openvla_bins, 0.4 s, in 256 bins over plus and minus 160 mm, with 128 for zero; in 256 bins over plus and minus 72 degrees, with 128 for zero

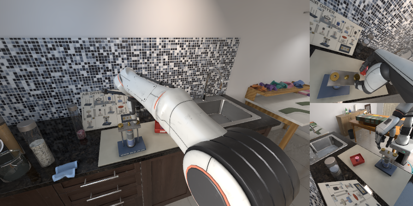R -102 81 721, 0 88 47, 14 -46 88, 22, tips 22 36 177, 22 97 178, 9 61 105, -14 57 94, -30 56 85. Camera 618, 0 -89 -46

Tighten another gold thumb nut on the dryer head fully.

128 123 125 128 128 128 40 128 128 128 128 128 128 128 128 128 128 128 128 128 128 128
